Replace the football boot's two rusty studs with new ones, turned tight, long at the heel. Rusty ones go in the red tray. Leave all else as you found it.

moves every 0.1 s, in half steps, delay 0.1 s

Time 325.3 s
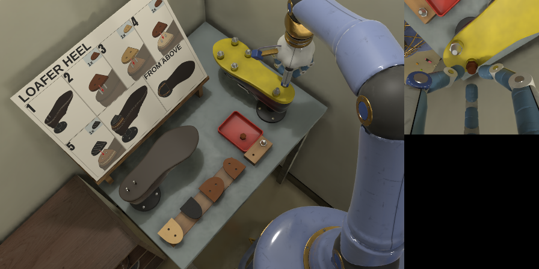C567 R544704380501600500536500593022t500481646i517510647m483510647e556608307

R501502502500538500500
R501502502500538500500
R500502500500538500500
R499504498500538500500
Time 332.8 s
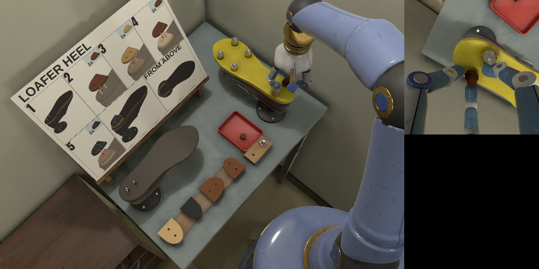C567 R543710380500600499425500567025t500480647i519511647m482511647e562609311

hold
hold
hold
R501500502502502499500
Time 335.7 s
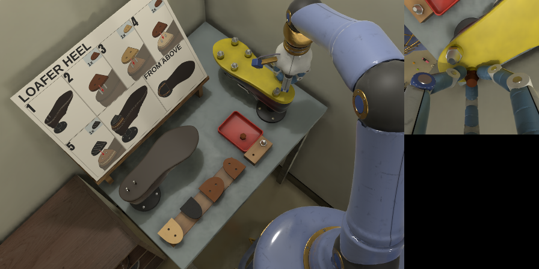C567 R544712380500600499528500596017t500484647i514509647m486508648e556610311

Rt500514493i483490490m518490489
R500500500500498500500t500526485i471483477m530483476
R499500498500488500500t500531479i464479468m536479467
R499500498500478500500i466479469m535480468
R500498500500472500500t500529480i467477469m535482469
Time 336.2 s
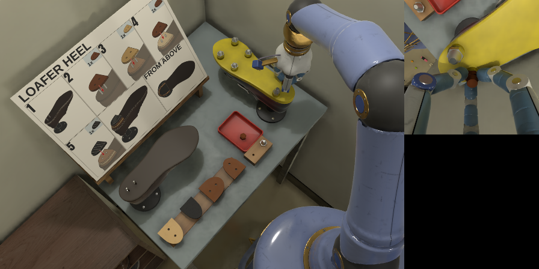C567 R544712380500600499520501598011t500487646i511510646m489503645e557610311

R498498501500472500500t500528481i468475469m534486472
R498498501501472502500t500525484i472475474m531489476
R498498501501472502500t500528482i470473470m535488472
R498498501500472500500i471472470m535490472
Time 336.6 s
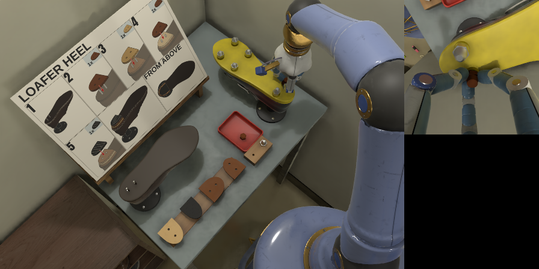C567 R544712380501600500503500600011t500487645i509512645m488501645e557609311

R498498501500472500500t500528481i472471470m536491472
R498498501499472503500i473470470m536492472
R500498500499470503500i473469469m537493472
R498498501499472503500i474468469m537495472
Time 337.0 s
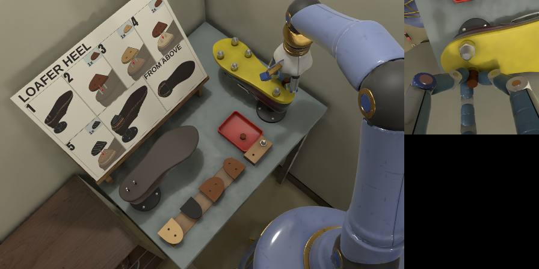C567 R544712380501600500480500598011t500487645i508513645m488499645e558610311

R497498499500472500500i474466468m537496473
R498498501500472500500t499527481m538498473
R498498501501470502500t499527481i476465469m538499473
R498498501499470503500t499527481i477464469m539501473
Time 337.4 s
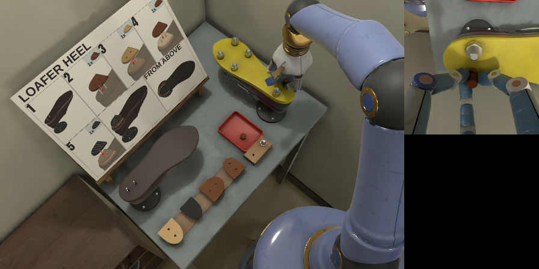C567 R544712380501600500464500593011t500488645i507513645m487497644e559610311

R499498503499470503500
R499498503498472501500t499527482i477464468m541503473
R499498503500472500500t499527482i477463468m541505473
R499496503500470500500t498527482i478462468m541506473
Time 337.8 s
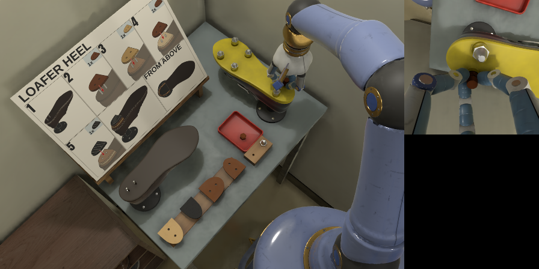C567 R544712380501600500444501583011t500488645i507513645m487496644e560610311

R501496502501472502500t498527482i479461468m541508474
R501496502499478503500t498527482i480460467m542510474
R499496503498486501500t498526482i480459467
R499496503500490500500t498526482
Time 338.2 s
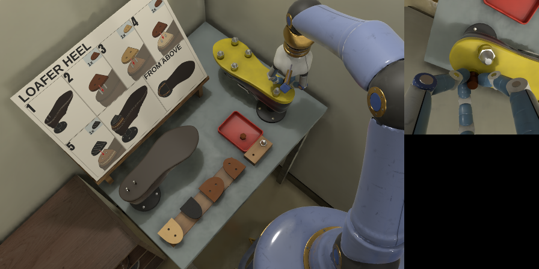C567 R544712380500600500432500573009t500489644i509507644m486495645e561609311

R500498504500490500500t498525483i478465468m543509471
R494496509501488502500t500524484i470497479m530491475
R489496509501488502500i469505483
R487496510501482502500t500491505i499524511m498506505
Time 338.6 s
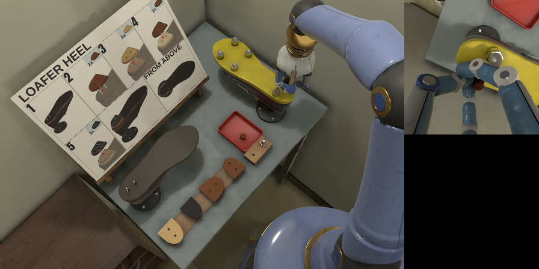C567 R545712379500600499427501568006t500494642i510483637m493498642e562609311

R490496511501478502500i497521509m501506504
R490498511502484499500i495520508
R494502506t500496501i493510503m505507502
Ri492508502m506507502
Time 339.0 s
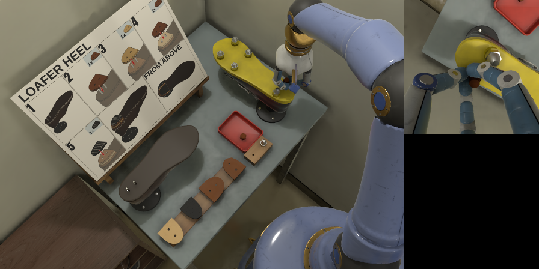C567 R544711380501600500420501560009t500486647i512494645m491495645e562609311

R494504506501500502500t500506498i490506498m508505499
R498502501500500500500t500519491i476498486m522497487
R498502501t500529482i464492471m533491472
Rt500531479i462489466m537488466
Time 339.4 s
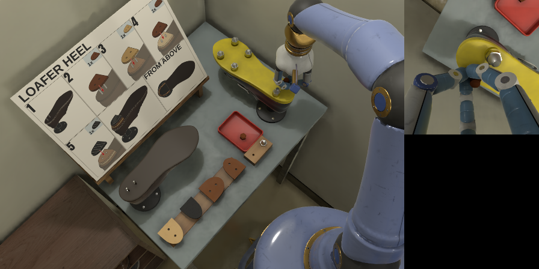C567 R545711380501600500420501560004t500489646i508495645m493496645e562609311

Rt500529480i464489468m536488467
hold
Ri465488469m535487468
R493498504500514500500t500523485i470491476m529490476
R491496505500528500500t500510494i486499491m512500491
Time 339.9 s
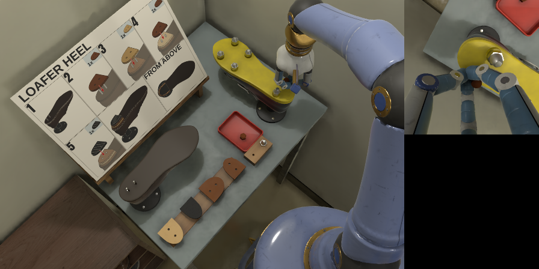C567 R545711380501600500420501560002t500489646i508494644m494496645e562609311

R490496506501538502500t500498500i503509501m496509501
R488496507501538502500t500495501i507512502m492511502
R488498507502528499500m493511503
Ri506513504m495511503
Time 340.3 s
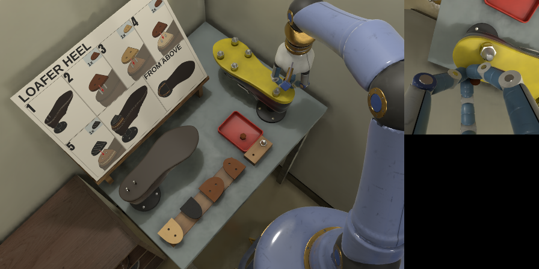C567 R544710380502600499438501579012t500485646i514500645m487498644e560609311

Ri503511503m497513503
Ri500508502m498508502
R500500500501502502500t500499500i500503500m499503500
R500500500501514502500t500497499i501500499m498500499
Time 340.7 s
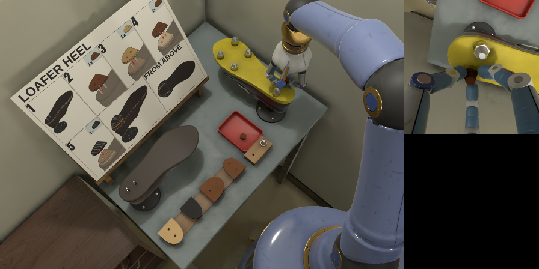C567 R543711381501600500440501580021t500483647i515511648m484511648e560609311

R500500500500528500500t500496499m499499499
R500500500500548500500t500497500
R500500500500564500500t500499500
R502500499500550500500
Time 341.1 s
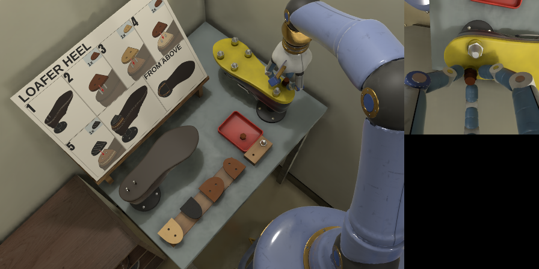C567 R543711381501600500461501592023t500480646i517510646m483510646e559609311

R500500500500522500500t500501500
hold
hold
R503494501500516500500
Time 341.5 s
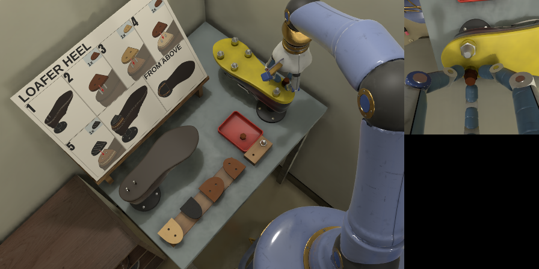C567 R543711381501600500477501597023t500480646i517510646m483510646e558609311

R505490501500536500500
R503492501500564500500
R500498500502586499500
R500500500502596499500
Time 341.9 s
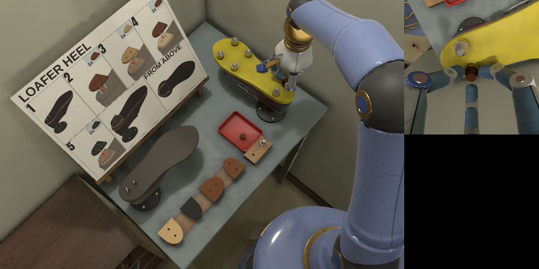C567 R544709381501600499510501599023t500481646i517510646m483510646e557609310

R500500500502598499500
R500500500500598500500
R497500499500598500500
R499500498502596499500
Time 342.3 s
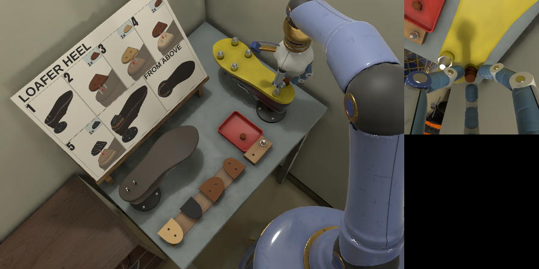C567 R544709380501600499578500562023t500481646i517510646m483510646e552609309

R500500500502598499500
R500498500502598499500
R500498500502598499500
R499500498502598499500e489500497
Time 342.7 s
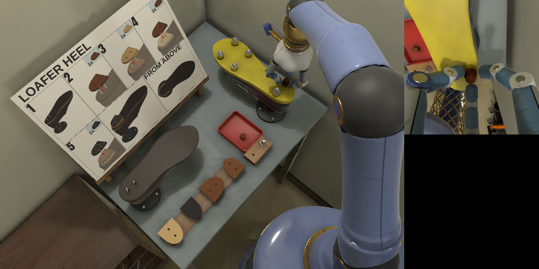C567 R544709380501600499600499497023t500481646i517510646m483510646e548610308

R500500500502594499500
R501502502500576500500
R500504500500552500500
R500504500500526500500
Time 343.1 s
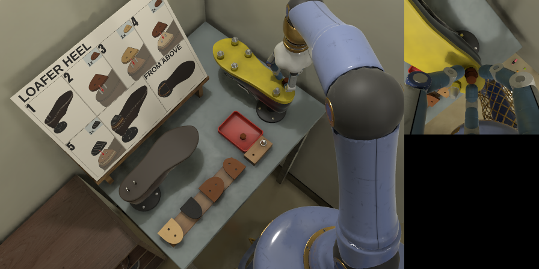C567 R543710380501600499585499447023t500481646i517510646m483510646e547610308

R500502500500508500500
hold
hold
Rt500504500i496498500m504498500
hold
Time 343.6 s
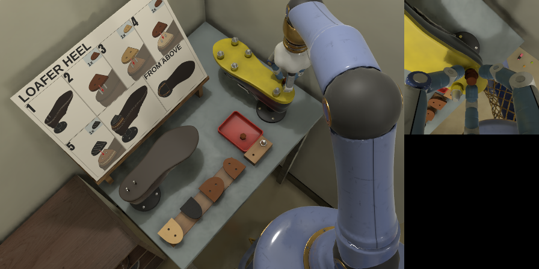C567 R543710380501600499581499441023t500481646i517510646m483510646e546610309

Rt500504500i496498500m504497500
Rt500504500i496497500m500499500
Rt500504500i496498500
Rt500504500i496497500m500500499
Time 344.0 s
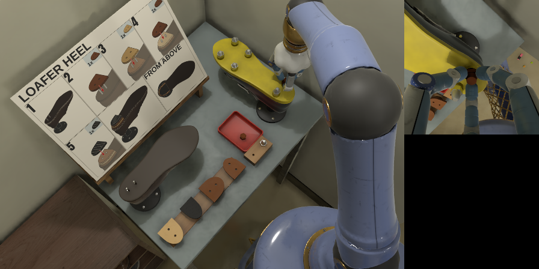C567 R543710380501600499581499442015t500486647i513507647m485508647e546610309

R500500500500492500500t500502499i497498498m506497498
R502502499500478500500t500504497i494496495m510494495
R502502499500462500500m509495496
R500500500500450500500t500506498i493497497m509496497
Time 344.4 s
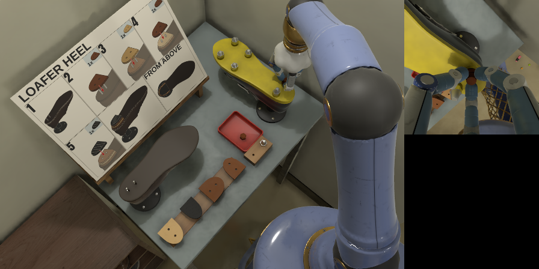C567 R543710380501600499587499450011t500486646i510506646m486507646e547610309

R500500500500440500500t500506498i495497498
R500500500500432500500m509498497
R502500499498420501500i495495497
R500502500498402501500t500507497i495494497m511499496
